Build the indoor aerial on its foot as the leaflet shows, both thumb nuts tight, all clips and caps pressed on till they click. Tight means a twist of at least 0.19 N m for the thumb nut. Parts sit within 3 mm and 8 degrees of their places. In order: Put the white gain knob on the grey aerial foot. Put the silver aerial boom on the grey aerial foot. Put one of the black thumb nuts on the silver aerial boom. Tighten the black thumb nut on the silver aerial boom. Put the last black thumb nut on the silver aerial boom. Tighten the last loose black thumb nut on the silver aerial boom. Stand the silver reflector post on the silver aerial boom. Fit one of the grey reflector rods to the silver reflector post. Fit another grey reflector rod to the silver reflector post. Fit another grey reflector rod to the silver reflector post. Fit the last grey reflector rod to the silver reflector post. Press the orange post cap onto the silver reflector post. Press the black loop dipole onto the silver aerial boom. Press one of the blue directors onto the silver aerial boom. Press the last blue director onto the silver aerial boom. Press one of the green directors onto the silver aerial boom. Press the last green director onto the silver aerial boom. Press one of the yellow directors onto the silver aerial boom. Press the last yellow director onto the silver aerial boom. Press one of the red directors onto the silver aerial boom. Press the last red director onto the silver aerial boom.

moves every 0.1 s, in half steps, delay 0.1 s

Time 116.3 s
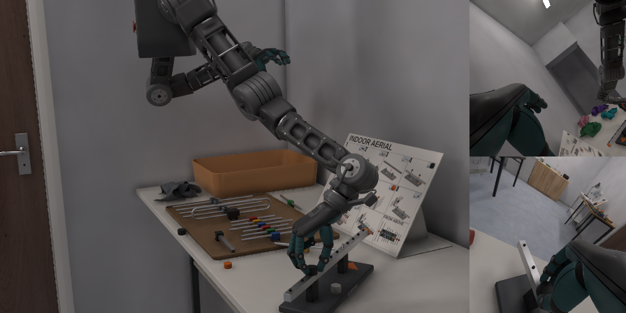C512 R535629547499600499401498483018t515530624i524562625m506563625r490543556e510544617 L530538744534571438466571562096t515512623i521394624m504394625r487393622e424551797

R500494496500484500500t500498500i500502500m500502500
R500492496500468500500t500496500i500504500m500504500
R500498500502454500500t500493500i500509500m500508500r500499503
R500506504502444500500r500499505
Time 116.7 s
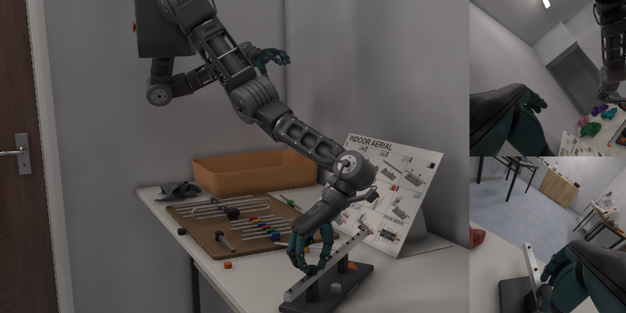C512 R535628546499600500409499459031t515523624i524569625m506570625r490542557e507548623 L530537744534571438466571562096t515512623i521394624m504394625r487393622e424551797

R500508504500454500500t500497500r500499505
Rm500501500r500499506
R502500498500494500500r500499505
Rr500499504
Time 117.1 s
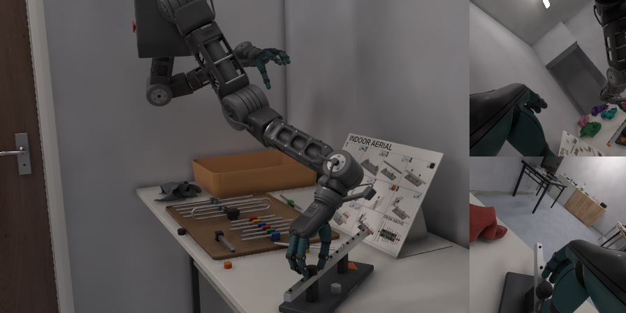C512 R535629546499600499417499445035t514522624i524572625m506572625r490541564e502552628 L530537744534571438466571562096t515512623i521394624m504394625r487393622e424551797

hold
hold
R500500500500482500500
R500498500500450500500
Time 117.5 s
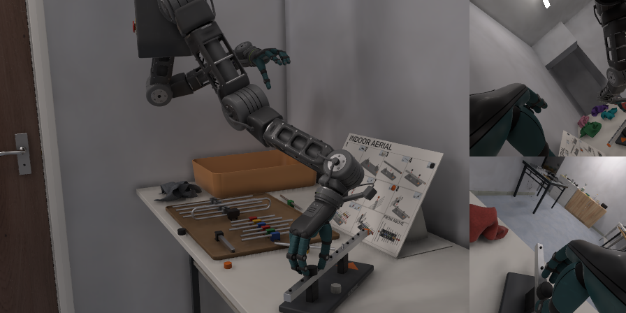C512 R536629546499600499419499441035t514522624i524572625m506572625r490540566e501552629 L530537744534571438466571562096t515512623i521394624m504394625r487393622e424551797

R498496504500420500500
R498494504500402500500
R500494500500394502500e381536523
R500496498500392502500e363528487
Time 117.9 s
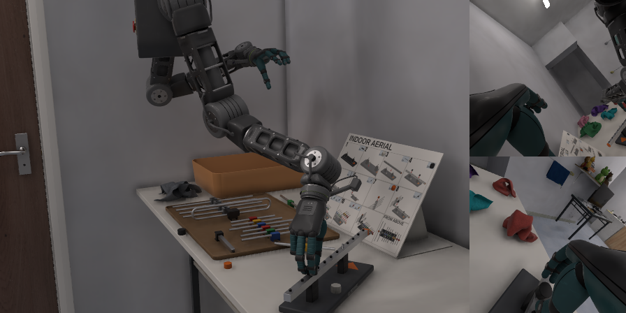C512 R535628546499600499482499402035t514522624i524572625m506572625r490540566e483560638 L530538744534571438466571562096t515512623i521394624m504394625r487393622e424552797

R498498500500392500500
R498500500500394498500e367496441
R500500502502396498500
R498500498502402500500
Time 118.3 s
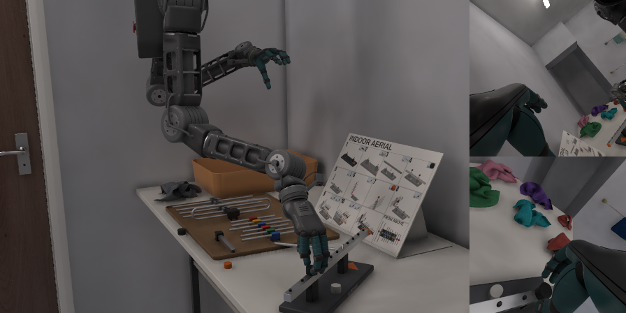C512 R535628546500600498547499412035t515522624i524572625m506572625r490540566e456560626 L530537745534571438466571562096t515512623i521394624m504394625r487393622e424551797

R498500498502410500500
R498504500504418498500e437442384
R498506500504426498500
R498508498502430498500
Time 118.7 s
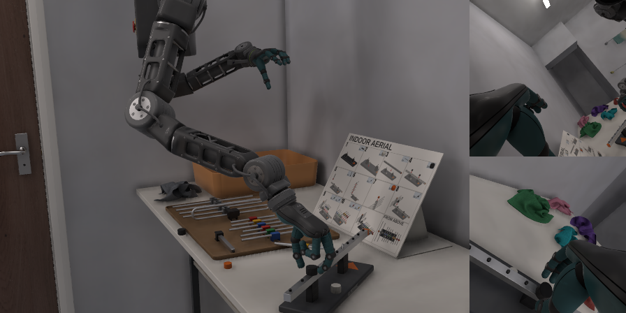C512 R535629546501600499589499454035t515522624i524572625m506572625r490540566e442549603 L530538744534571438466571562096t515512623i521394624m504394625r487393622e424552797

R496504496502452500500
R497500494502480500500
hold
hold
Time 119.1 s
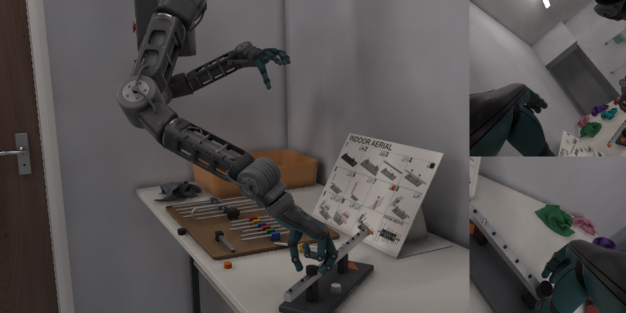C512 R534629546501600500597499474035t515522624i524572625m506572625r490540566e441542593 L530537744534571438466571562096t515512623i521394624m504394625r487393622e424552797

R500500498500500500500
hold
R500500500t500505500i500495500m500495500
R500500498500504500500
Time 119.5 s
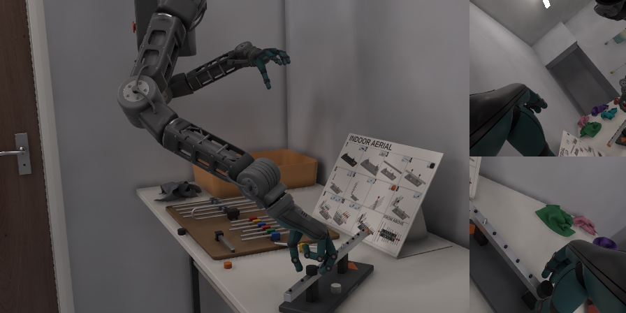C512 R534629546501600500597499474030t515524624i524569625m506569626r490540566e441542593 L530538744534571438466571562096t515512623i521394624m504394625r487393622e424552797

R500500498500506500500i500495500m500495500
R500500500500508500500t500504500i500495500m500495500
R500500502500510500500i500495500m500495500
R502500502500516500500t500504500i500495500m500494500
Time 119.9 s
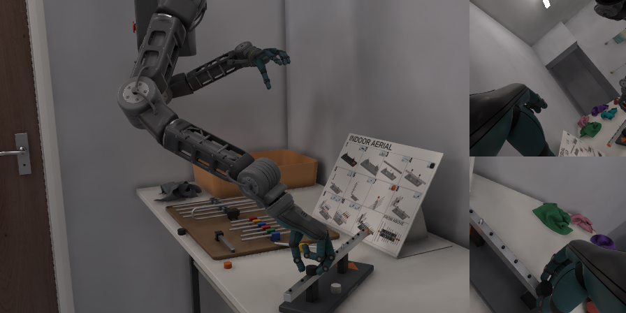C512 R534629546501600500595499469021t515528624i524564626m506564626r490540566e441543595 L530538744534571438466571562096t515512623i521394624m504394625r487393622e424552797

R502500502500528500500t500504500i500500499m500499500
R502500502500548498500t501502500i500498500m500498499
R502500502498566498500t502508498i499496499m500496498r500500499
R502500500498580500500t503513496i499492498m500492497r500500497
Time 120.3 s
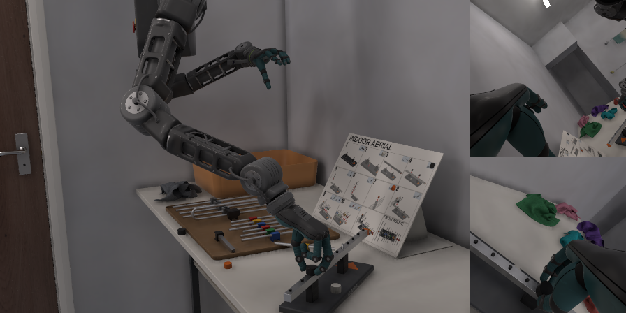C512 R535629546501600500576499435019t514530624i524563626m506563626r490540565e443552608 L530538744534571438466571562096t515512623i521394624m504394625r487393622e424552797

R502500500498586500500t503515495i499492497m500491496
R504498498498594500500t502516495i499491497m499491496r500500497
R504498498498602500500r500500497
R504498498498606500500e632506573
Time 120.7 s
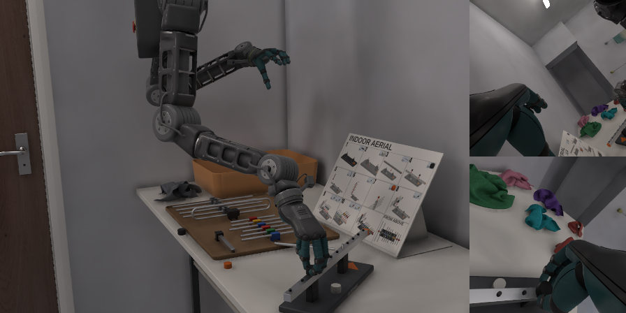C512 R535630546501600500526499403017t514530624i524561625m506562625r490540562e464562633 L530538745535571438466571562096t515512623i521394624m504394625r487393622e424552797

R502498498498606502500t503516495i498493498m500492497r500500497
R502498498498606502500
R502498498498606500500r500501497
R502500496498608500500
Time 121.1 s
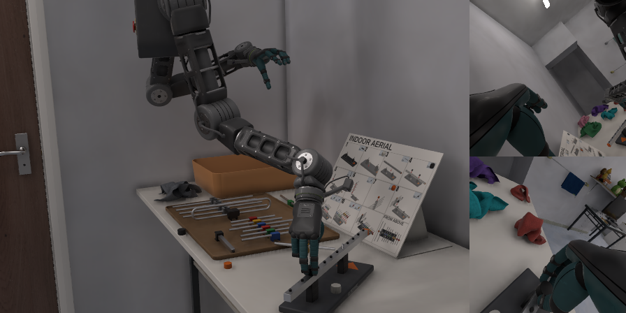C512 R535630546500600499452499412017t514530624i524561625m506562625r490541558e489558637 L530537744535571438466571562096t515512623i521394624m504394625r487393622e424552797

R502500496500608500500
R500500496500606500500r500501499
R498500496500604500500
R500500498500572500500t507516496r500501499
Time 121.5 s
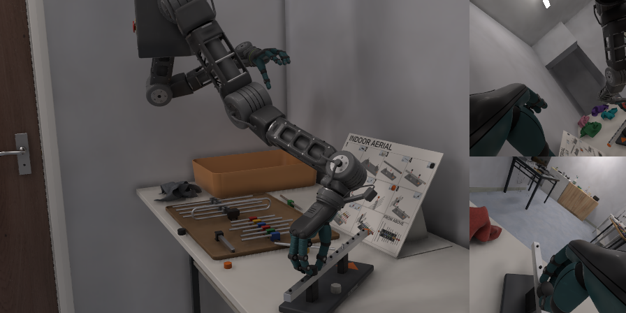C512 R535629546499600499403499477017t511530624i524560625m506563626r490542556e508547621 L530537744535571438466571562096t515512623i521394624m504394625r487393622e424552797

R500500500502532500500
R498500502t509516496m500489496r500501499
hold
Rt508514497i499496499m499491497
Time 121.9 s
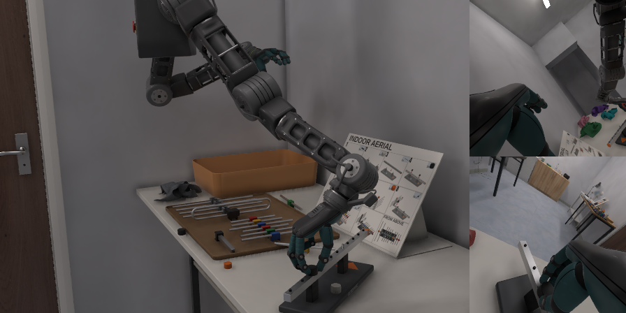C512 R535629546499600500401499483017t511530624i524560625m507563626r490543556e510544616 L530538744534571438466571562096t515512623i521394624m504394625r487393622e424552797

R500498500500498500500t503506499i500498500m499496499
R500496500500494500500t499500500i500501500m500501500
R500496500500480500500t500497500i500502500m500503500
R500494500500466502500t500496499i500504499m500505499
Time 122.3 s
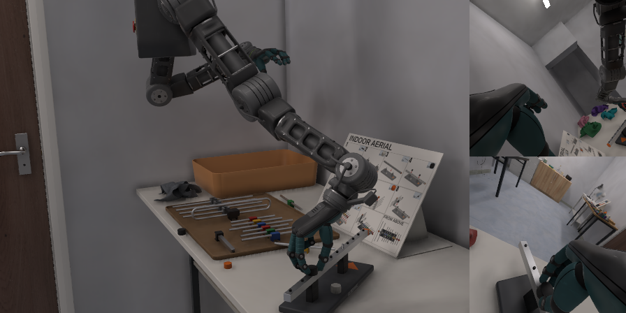C512 R535629546499600500403499477021t511528624i524562625m506565626r490543555e509545619 L530538744534571438466571562096t515512623i521394624m504394625r487393622e424552797

R500498502500452502500t502492500i500510500m500509499r500498504
R502506502500444500500t503494500m500506499r500499505
R500508502500458500500t503497500m500503500r500499505
R500504500500482500500t502500500r500499506
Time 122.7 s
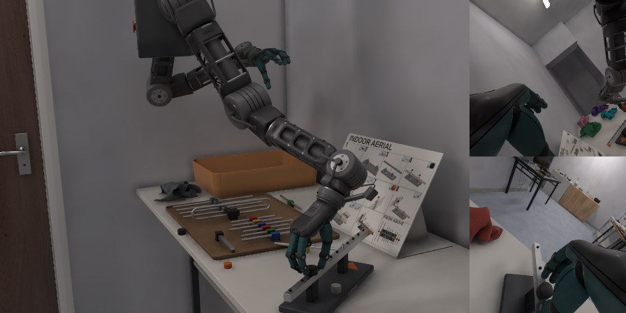C512 R535630547499600499417499445036t514521624i524571625m506572625r490542561e502552628 L530538744534571438466571562096t515512623i521394624m504394625r487393622e424552797

hold
Rr500499504
R500500502500498500500
R500498500500474500500
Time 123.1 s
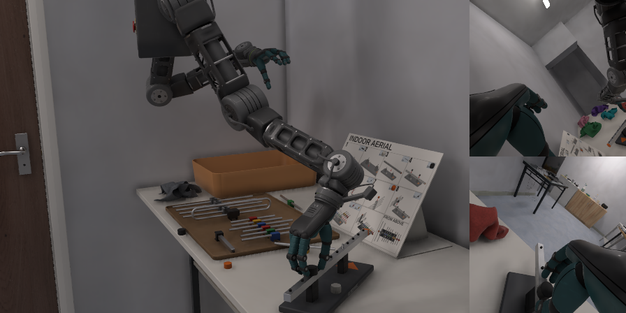C512 R535630546499600500417499444035t514522624i524572625m506572625r490540566e502552628 L530538744534571438466571562096t515512623i521394624m504394625r487393622e424552797

R500496498500444500500
R498496502500416502500
R500494502500400500500
R500494502500392500500
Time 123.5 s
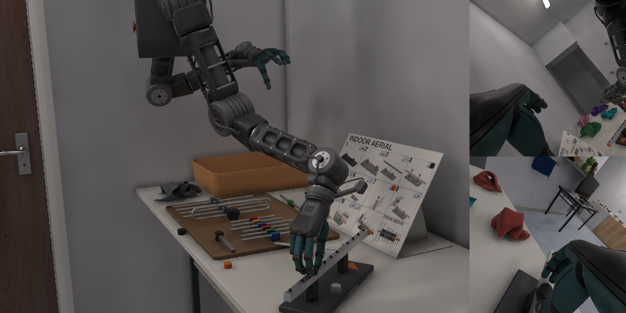C512 R535628546500600499467499405035t514522624i524572625m506572625r490540566e488559637 L530537744534571438466571562096t515512623i521394624m504394625r487393622e424552797

R498496500500388500500e376524498
R498498500500390500500
R498500500500392500500
R500500500502398500500
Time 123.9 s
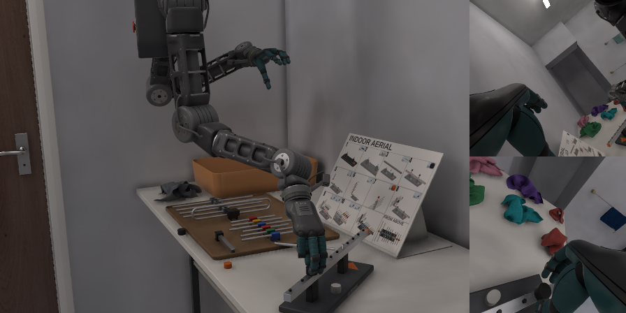C512 R535628546500600498536499407035t514522624i524572625m506572625r490540566e462562632 L530538744534571438466571562096t515512623i521394624m504394625r487393622e424552797

R498500500502404498500
R498500500502412498500
R496504500502420498500
R498508500504426500500
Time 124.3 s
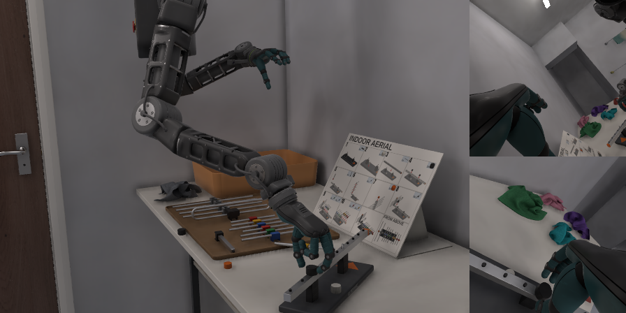C512 R535628546501600498585498447035t514522624i524572625m506572625r490540566e443552608 L530538744534571438466571562096t515512623i521394624m504394625r487393622e424552797

R496508498504434500500
R498504496502460500500
hold
hold
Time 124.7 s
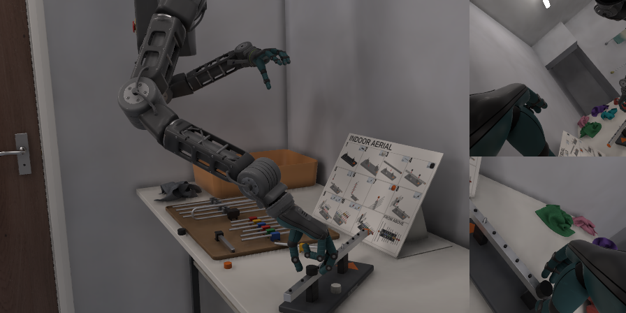C512 R535629546501600499597499476035t514522624i524572625m506572625r490540566e442543594 L530538744534571438466571562096t515512623i521394624m504394625r487393622e424552797

hold
hold
Ri500499500m500499500
R500498500500502498500t501504500i500495500m500495500
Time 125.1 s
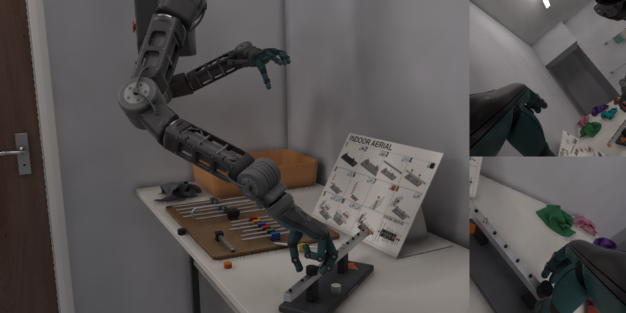C512 R535629546501600500597499475035t514522624i524571625m506572625r490540566e442543594 L530538744534571438466571562096t515512623i521394624m504394625r487393622e424552797

R500498498500506498500
R498498500500508500500t500504500i499495500m500495500
R500498500500508500500t500503500i499495500m500495500
R500500500500506500500t500503500i500495500m500495500
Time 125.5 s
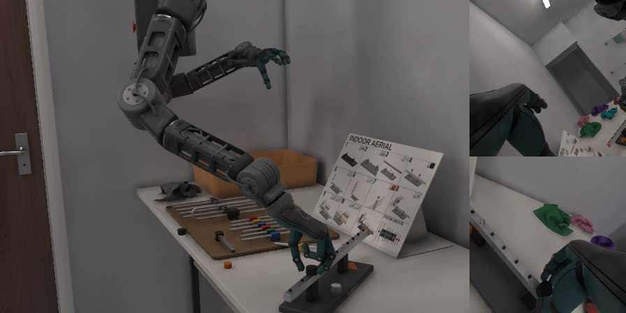C512 R534629546501600500596499471024t515526624i523565625m506566625r490540566e441544596 L530538744534571438466571562096t515512623i521394624m504394625r487393622e424552797

R502502500500508500500t500503500i500497500m500495500
R500502500500510500500t500503501i500501500m500499500
R498502502500514500500t500501500i500499500m500499500
R498504500500524500500t501510497i499493498m500494497r500500499
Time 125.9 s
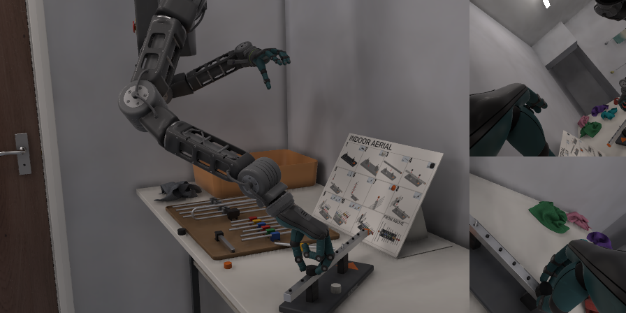C512 R535629546501600499592498462020t515529625i524563626m506564626r490540566e441546598 L530538744534571438466571562096t515512623i521394624m504394625r487393622e424552797

R500504500500534500500t502520493i498487496m499489495r500500497
R500504502500538500500t503526490i498485495m499486494
R500504500500538500500t505526490i498487495r500500497
R500504500500538500500t507526490i497486495m500485494r500500497
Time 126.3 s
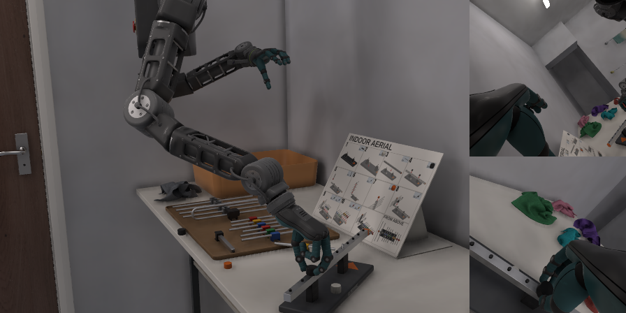C512 R535630546502600500579499439016t511531623i525560625m506562625r490540562e444553609 L530538744534571438466571562096t515512623i521394624m504394625r487393622e424552797

R502504500500538500500e527526551
R502504500500538502500t510526491r500500497e525518538
R500504500498536502500e521514528
R500504500498524500500t511527490i498489496r500501497
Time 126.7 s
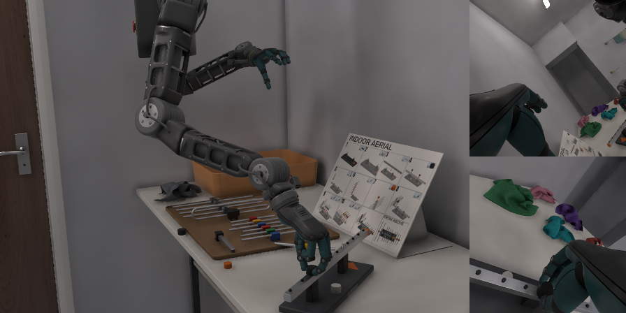C512 R535630546501600499561499421016t510530624i524559625m507562625r490540559e449557618 L530538744535571438466571562096t515512623i521394624m504394625r487393622e424551797

hold
Rt512528489r500501498
hold
R498502500500502502500
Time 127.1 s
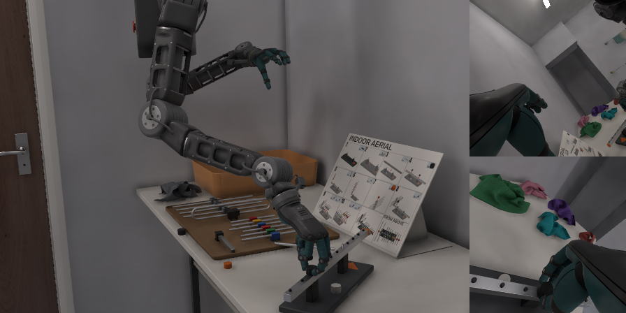C512 R535630546501600499559498419016t511530624i524559625m507562625r490542557e450558619 L530538744534571438466571562096t515512623i521394624m504394625r487393622e424552797

R498504500500514502500t513528489r500502499e508502505
R500504500500528500500e513506509
R500504500500534500500e517506512
R500502500500534500500e519506510
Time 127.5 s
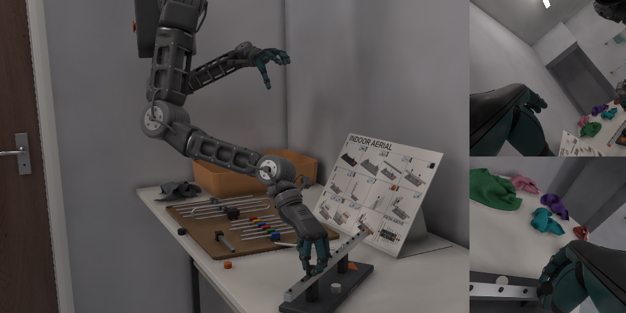C512 R535630546501600499546498411016t512530624i525559625m507562625r490544556e452558621 L530538744534571438466571562096t515512623i521394624m504394625r487393622e424552797

R500502500500522500500
hold
Rt513528489i497489496m498484493
hold
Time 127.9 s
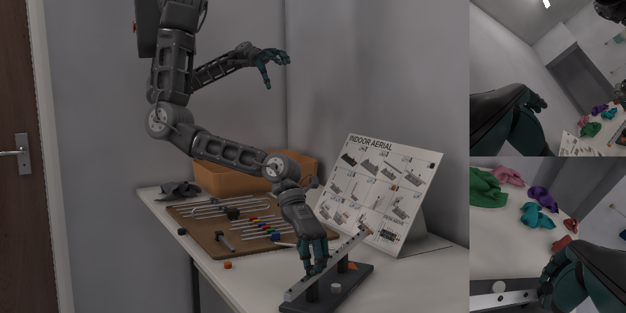C512 R535630546501600498537498407016t513530624i524559625m506562625r490544556e453559621 L530537744534571438466571562096t515512623i521394624m504394625r487393622e424552797

Rt510521493i497491497m499488495
R500500500t503507498i499497499m501496498e495496491
R500494500t499499500i501501500m501501500e491494485
R498476502t500497500i501503500m501503500e487496491
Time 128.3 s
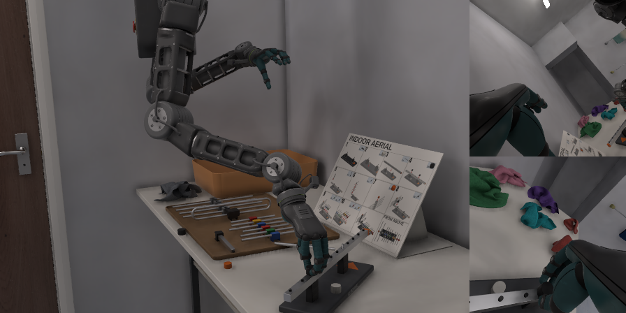C512 R535629546500600498537498407019t512529624i525561625m507565626r490544556e452558620 L530537744534571438466571562096t515512623i521394624m504394625r487393622e424551797

R495454508502498500500t500495500i500505500m500504500
R483444529502478500500t501492500i499511500m500509499r500498504
R469446553500456500500t502494500i499509500m500507499r500497506
R451458576500438502500t502497500m500503499r500497507
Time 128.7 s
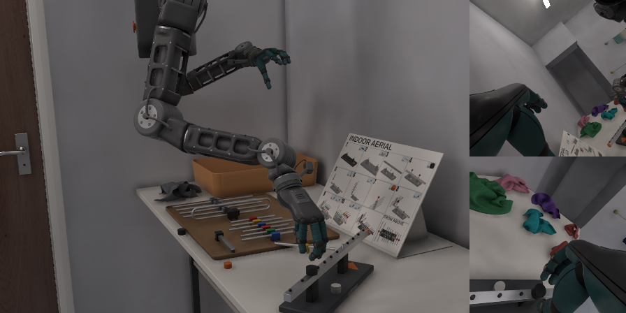C512 R530618553501600498555498417036t514521624i524571625m507572625r490541560e441555619 L530537744534571438466571562096t515512623i521394624m504394625r487393622e424552797

R443468589502428502500m499500500r500499506
R440478599504422500500r500500504
R438486605504422500500m500500501e390386431
R434494606502422500500r500500501
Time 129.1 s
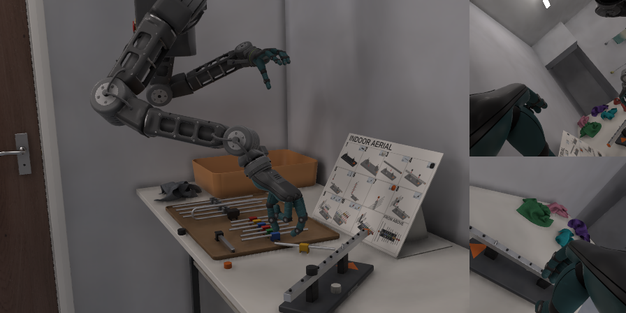C512 R519613571500600499588499452036t514521624i524571625m506572625r490540565e415537610 L530537744534571438466571562096t515512623i521394624m504394625r487393622e424551797

R434498604502424500500
R441502591504434500500
R453504576504446500500e487428449
R458504564502452500500e482476504
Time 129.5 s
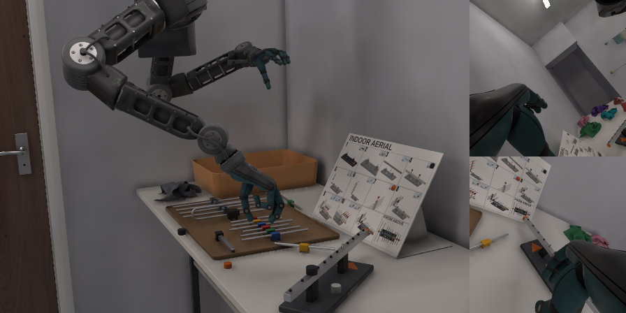C512 R508613589500600499600500497036t514521624i524571625m506572626r490540566e407516596 L530538744534571438466571562096t515512623i521394624m504394625r487393622e424551797

R455506570502452500500e472500540
R451506576502446502500e471506548
R450508582502440502500e475508548
R443510593502432500500e479508548
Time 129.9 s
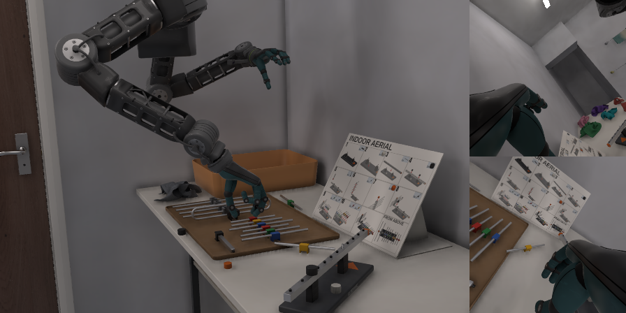C512 R498614605500600500594500535036t514521624i524571625m506572626r490540566e401517605 L530538744534571438466571562096t515512623i521394624m504394625r487393622e424552797

R436514602500426500500e482506542
R432516606500422500500e487506533
R432518606500422500500e494504518
R432522606502422500500e504502496
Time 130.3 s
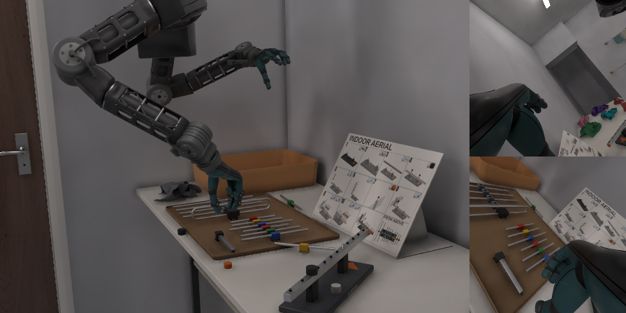C512 R484618628501600500562500579036t514521624i524571625m506572626r490540566e398518613 L530537744534571438466571562096t515512623i521394624m504394625r487393622e424552797

R432526606502422502500e514506477
R434528604500422502500e523514468
R434530604500422502500e534524461
R434534600500422500500e546536458
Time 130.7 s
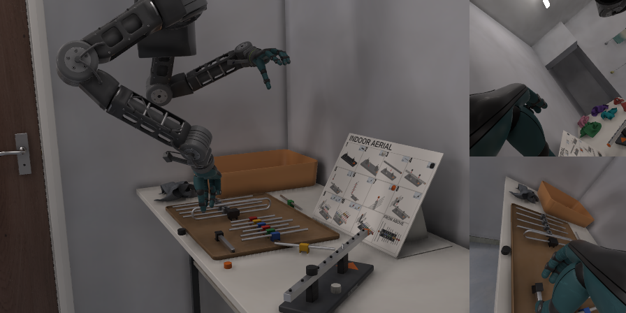C512 R470623650501600500510500599036t514521624i524571625m506572626r490540566e402520607 L530538744534571438466571562096t515512623i521394624m504394625r487393622e424551797

R435540596500422500500e551550473
R437548593500422500500e555564495
R444554585500426502500e557570513
R458556564500444502500e550562523
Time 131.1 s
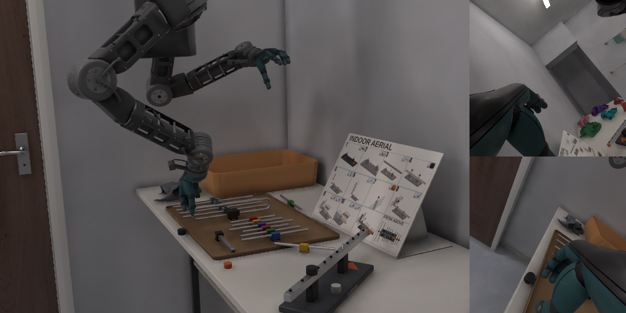C512 R457633670501600500456500590036t514521624i524571625m506572626r490540566e413532606 L530537744534571438466571562096t515512623i521394624m504394625r487393622e424552797

R474554542500464500500e536548523
R486536519500482500500
hold
hold
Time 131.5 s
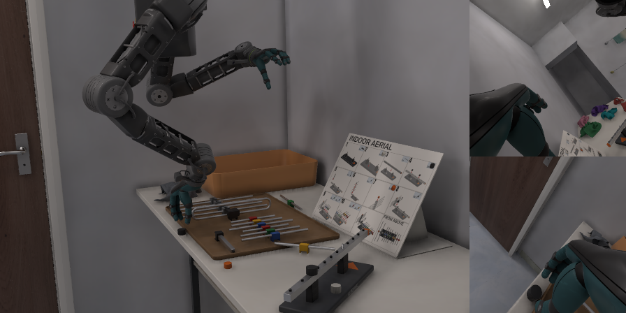C512 R454640676501600500441500581036t514521624i524571625m506572626r490540566e418539609 L530537744534571438466571562096t515512623i521394624m504394625r487393622e424552797

R500500500
R498502502
R496514502
R492528501
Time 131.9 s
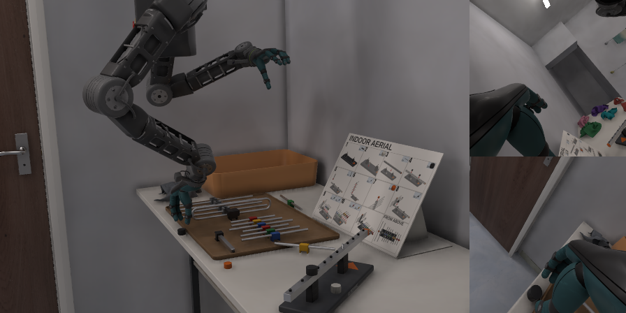C512 R453641676500600500441500581036t514521624i524571625m506572626r490540566e418539609 L530538744534571438466571562096t515512623i521394624m504394625r487393622e424552797

R492542501
R496544502
R500530500
hold
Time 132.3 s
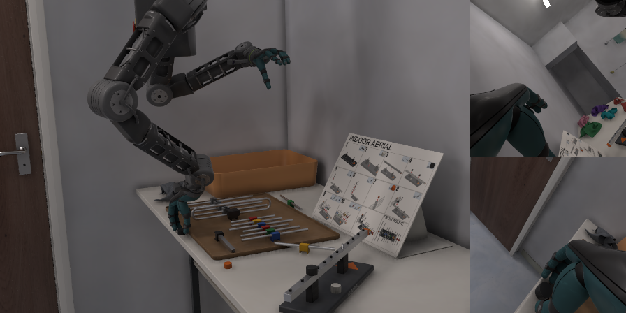C512 R452649676500600500442500581036t514521624i524571625m506572626r490540566e421542611 L530537744534571438466571562096t515512623i521394624m504394625r487393622e424552797

hold
hold
Rt501504501i500496501m500494500
hold
Rt500504500i500495500m500494499
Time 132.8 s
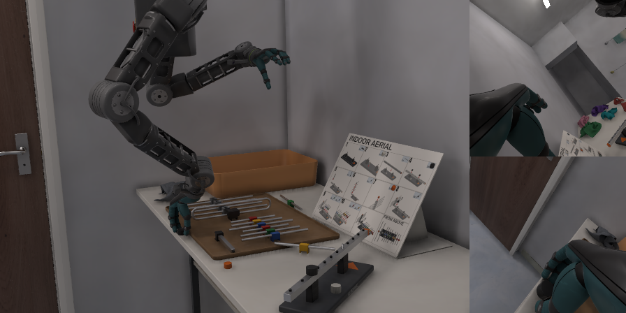C512 R452649676500600500442500581031t515523624i524570626m506569626r490540566e421542611 L530538744534571438466571562096t515512623i521394624m504394625r487393622e424552797

Rt500505500i500493500m500494500
Rt500505500i500493500m500495500
Rt500505500i500494500m500495500
Rt500500499i500493500m500499500
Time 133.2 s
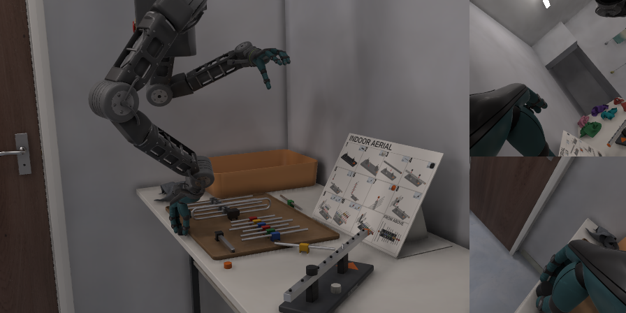C512 R452649676500600500442500581020t515528625i524562626m506562626r490540566e421542611 L530538744534571438466571562096t515512623i521394624m504394625r487393622e424552797

Rt500506499i499496499m500497499
Rt501514496i498494497m500494497r500500498
Rt502520494i498493496m499492496r500500497
R500490500t502516495i499494497m499494497r500500497
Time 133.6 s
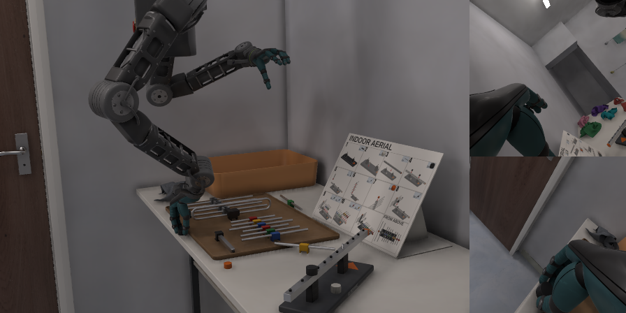C512 R452649676500600500442500581017t515529624i524560625m506561625r490540564e421542611 L530538744534571438466571562096t515512623i521394624m504394625r487393622e424552797

R500470500i499493498r500500497e486486497
R513452489498504500500t501514496i499492498m500493497r500500497
R535442471498510500500m500492497r500500497
R561440447500516500500t501514496i498491497r500501497
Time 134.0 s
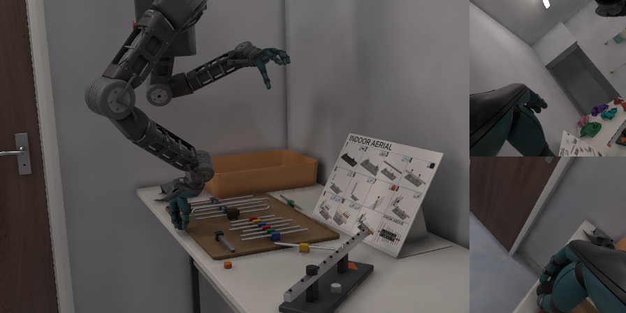C512 R454642675501600500443501582017t515530624i524561626m506562625r490540560e418538608 L530538744534571438466571562096t515512623i521394624m504394625r487393622e424551797

R581446427500520500500t502516496i498491497r500501497e506480456
R594454416500524500500t502518494i498490496m500491496e514486459
R601460413500524500500t502519494r500501498e522490462
R603466409500524500500m500491496e527496466
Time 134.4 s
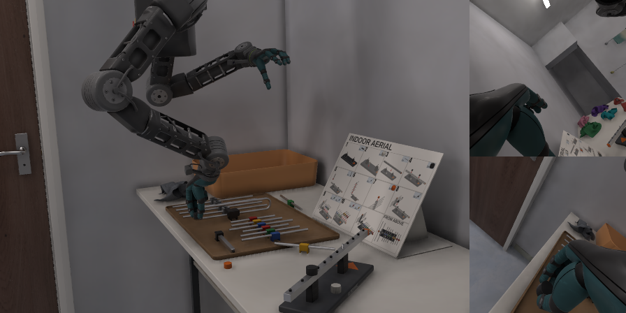C512 R474630657501600500458500591016t515530624i524560625m506561625r490542557e421535599 L530537744534571438466571562096t515512623i521394624m504394625r487393622e424552797

R603470411500524500500i498490497r500501499e531500473
R601474411500524500500r500501499e534506475
R603476409500524500500
R603480409500524500500
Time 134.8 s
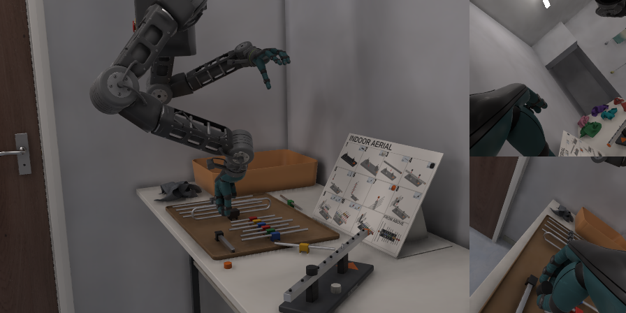C512 R495624638500600500475500597016t515530624i524560626m506561625r490543555e428536593 L530538744534571438466571562096t515512623i521394624m504394625r487393622e424552797

R603482409500524500500
R603484409498524500500
R603484409498524500500
R605486409498524500500
